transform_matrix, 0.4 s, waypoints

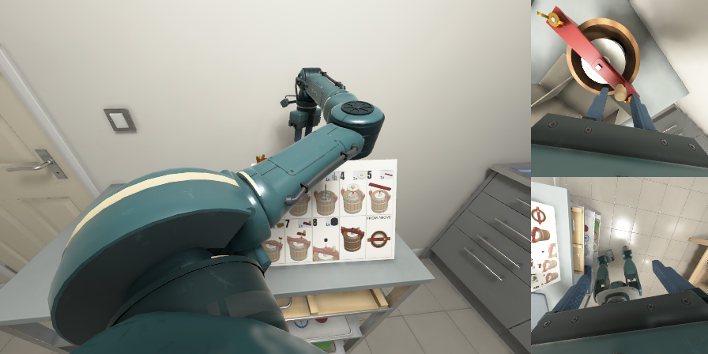R 337 -104 376, 0 0 -100, 0 -100 0, 110. L 472 548 244, 0 -1 -100, 98 20 0, 40. Base. Head 62 35. Camera 71 78 513, 39 73 -57, 88 -47 0
right matrix: 1.000 -0.001 0.000 0.337 -0.001 -1.000 0.002 -0.104 0.000 -0.002 -1.000 0.376; gripper: 0.110
left matrix: -0.196 0.981 -0.003 0.472 0.981 0.196 -0.007 0.548 -0.006 -0.004 -1.000 0.244; gripper: 0.040
base: 0.000 0.000 0.000
head: 1.084 0.602

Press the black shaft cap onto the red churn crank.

left matrix: -0.197 0.980 -0.002 0.409 0.980 0.197 -0.008 0.558 -0.007 -0.003 -1.000 0.260
